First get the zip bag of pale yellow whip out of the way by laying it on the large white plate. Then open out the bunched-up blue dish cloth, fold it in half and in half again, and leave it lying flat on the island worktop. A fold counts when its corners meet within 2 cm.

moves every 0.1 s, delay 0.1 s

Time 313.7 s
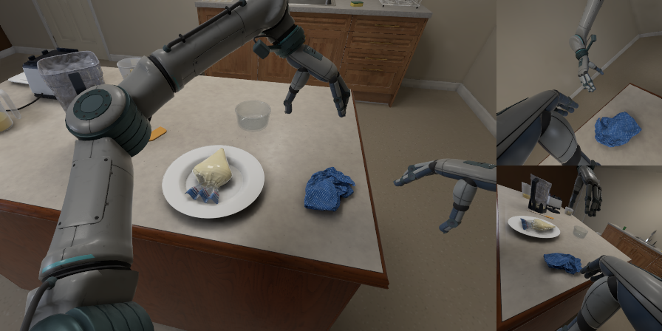C543 R584600330473596498461491592093t515490622i521604619m504605623r488606619l472602598e568525243 L535572371508600497405508529093t515510622i521396619m504395623r487394619l472399598e446554331

hold
hold
hold
hold
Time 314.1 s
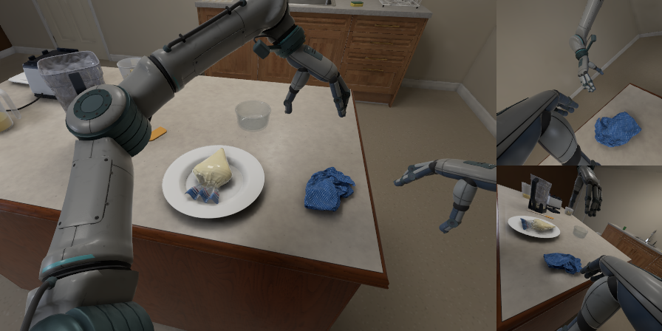C543 R584600330473596498461491592093t515490622i521604619m504605623r488606619l472602598e568525243 L535572372508600497405508529093t515510622i521396619m504395623r487394619l472399598e446554331

hold
hold
hold
hold
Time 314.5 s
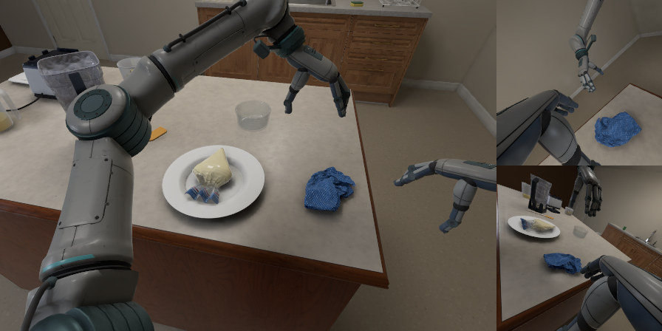C543 R584600330473596498461491592093t515490622i521604619m504605623r488606619l472602598e568525243 L535572372508600497405508529093t515510622i521396619m504395623r487394619l472399598e446554331

done
